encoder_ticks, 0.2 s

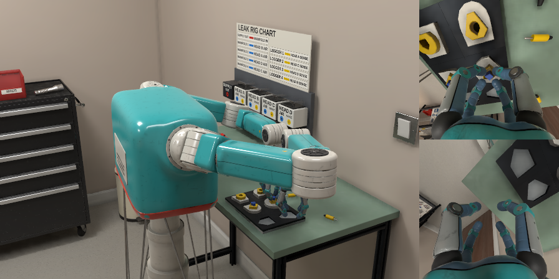R joints 67 81 -66 139 90 -83 62, 310 -289 100, 0 0 -100, 98 18 0, 41, tips 0 -28 123, 28 0 123, 0 27 123, -27 0 123. L joints 79 4 -69 84 -106 94 129, 352 -93 49, -1 -2 -100, 80 60 -2, 21, tips 0 17 123, 16 0 123, 0 -17 123, -17 0 122. Torso joints 455. Base. Camera -304 -1295 752, 32 88 -35, 94 -35 -2
2807,2973,1301,3627,3069,1104,2755,41,0,-28,123,28,0,123,0,27,123,-27,0,123,2942,2093,1265,3007,842,3117,3514,21,0,17,123,16,0,123,0,-17,123,-17,0,122,455,0,0,2048

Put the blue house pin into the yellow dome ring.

2807,2972,1301,3627,3069,1104,2755,41,0,-28,123,28,0,124,0,27,123,-27,0,123,2950,2105,1276,3014,852,3127,3519,28,0,21,123,20,0,123,0,-21,123,-21,0,123,455,0,0,2048
